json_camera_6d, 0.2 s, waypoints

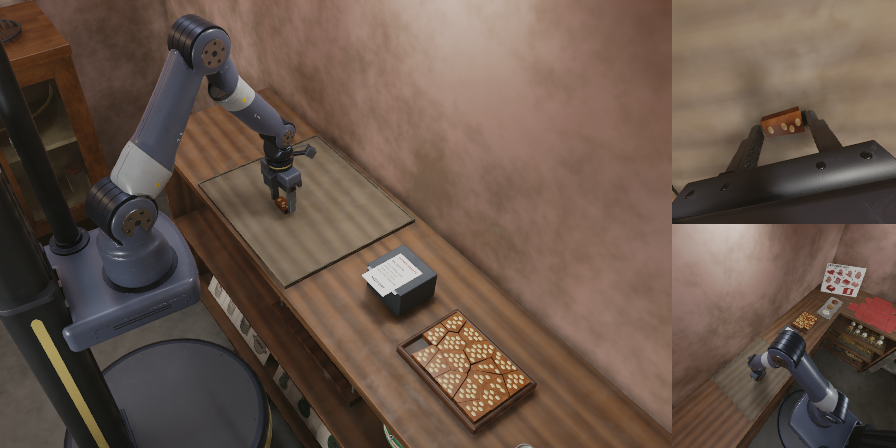R -139 -60 1647, 1 72 69, 67 51 -54, 59. Base. Camera 1130, 0 -72 -69
{"arm": {"position": [-0.139, -0.060, 1.647], "rotation": [0.744, -0.465, 0.480, 0.668, 0.511, -0.541], "gripper": 0.059}, "base": [0.000, 0.000, 0.000]}

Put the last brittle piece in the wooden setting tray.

{"arm": {"position": [-0.139, -0.060, 1.647], "rotation": [0.744, -0.465, 0.480, 0.668, 0.511, -0.541], "gripper": 0.049}, "base": [0.000, 0.001, 0.000]}
